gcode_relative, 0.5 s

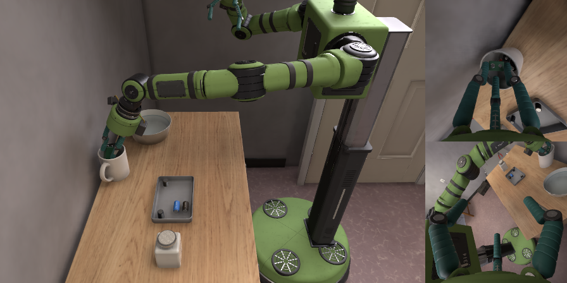R 393 -48 376, 12 88 -45, 98 -19 -11, 102. L 742 268 100, 47 4 -88, -45 -85 -27, 30. Camera 448 985 715, 0 -77 -63, -100 1 0

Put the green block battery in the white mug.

T2 G91 G1 X0.4 Y-0.6 Z-2.7 A0.0 B0.0 C0.0 S44.7
